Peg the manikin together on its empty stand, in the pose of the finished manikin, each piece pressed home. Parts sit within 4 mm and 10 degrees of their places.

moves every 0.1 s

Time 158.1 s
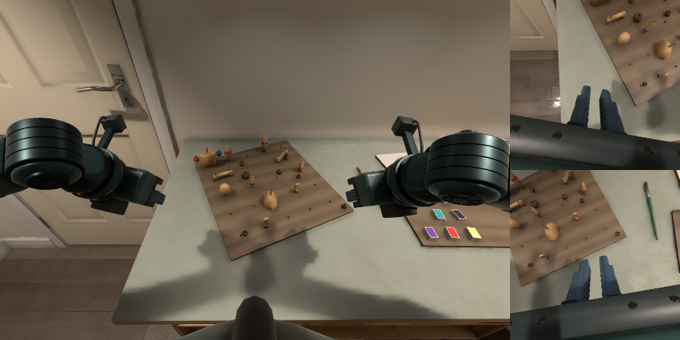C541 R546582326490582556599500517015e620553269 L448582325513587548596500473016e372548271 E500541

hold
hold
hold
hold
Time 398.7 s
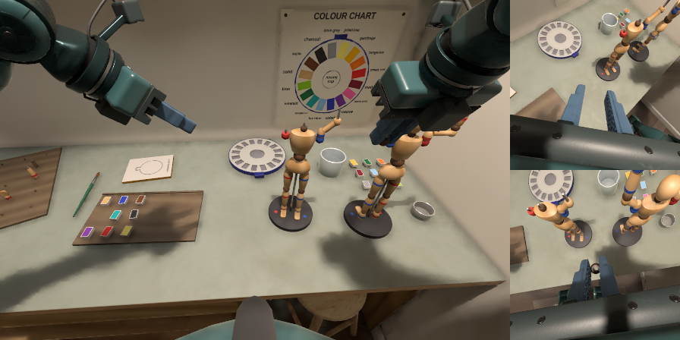C541 R547549326496591541600501507014e613530281 L467547336550575543565500424030e382547286 E500541

L484500496499492501500
L484500496499492501500
L484500496500493501500
L485500496500493502500
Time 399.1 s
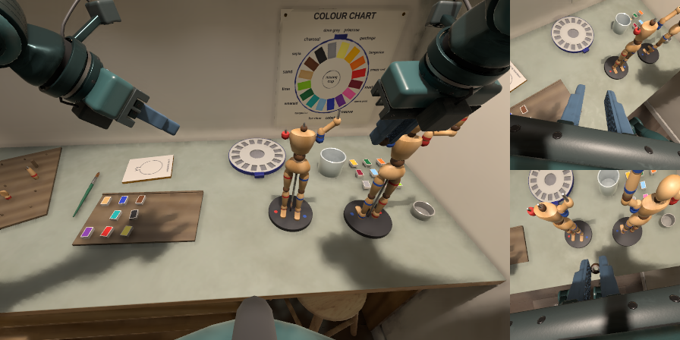C541 R547549326496591541600501507014e613530281 L460547334544576548573500432030e378546281 E500541

L487500497499494501500
L492500498499496501500
L497500499
hold
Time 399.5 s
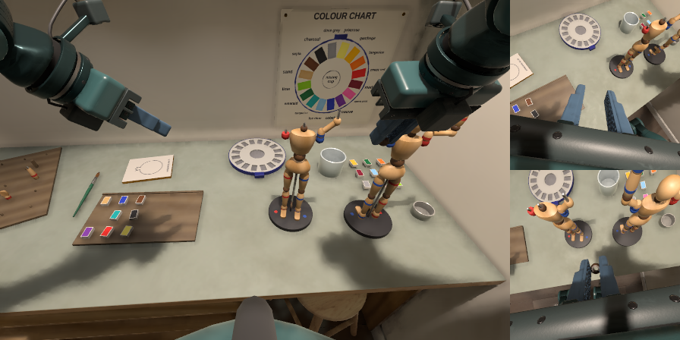C541 R547549326497591541600501507014e613530281 L457547334541577549577501436030e376545279 E500541

hold
R498499505500501500500
R496498511500503500500
R495496514500504500500
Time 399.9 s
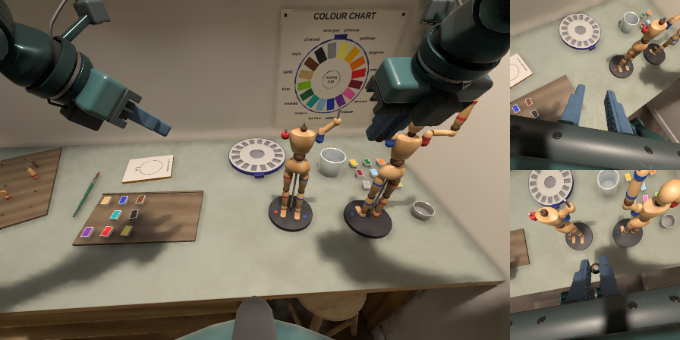C541 R546548328497591541600501505014e612529282 L457547334541577549576501436030e376545279 E500541

R494495515500504500500e491491508
R494494516500504500500e491486507 Le499499498
R493493518501504500500e489488509
R492493519501505500500
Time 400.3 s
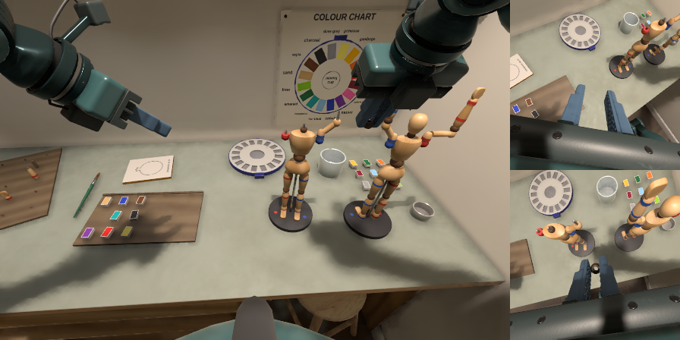C541 R543546336500591541600501498014e608525286 L457547334541577549576501436030e376545279 E500541

R491494520500505500500
R491493521500505500500
R490494521501505500500
R491497520501505500500
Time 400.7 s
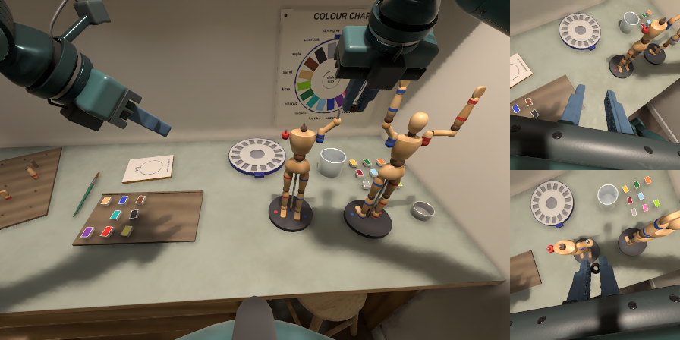C541 R539543344503591541600501491014e601523292 L457547334541577549576501436030e376545279 E500541

R493500520500504500500
R497504518500503500500
R499507516
R501508513
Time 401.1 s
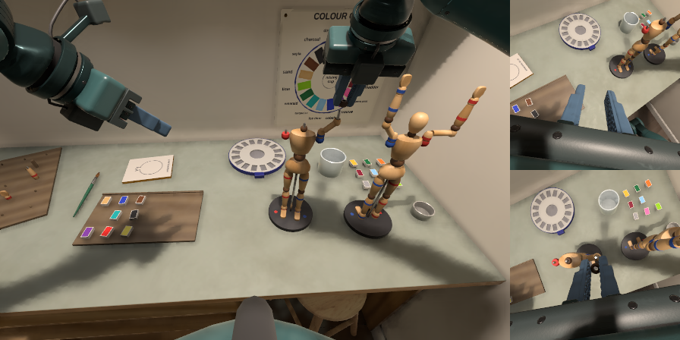C541 R538545351505591541599500487014e596523295 L457547334541577549576501436030e376545279 E500541

R502507511
R502504507
hold
hold
hold
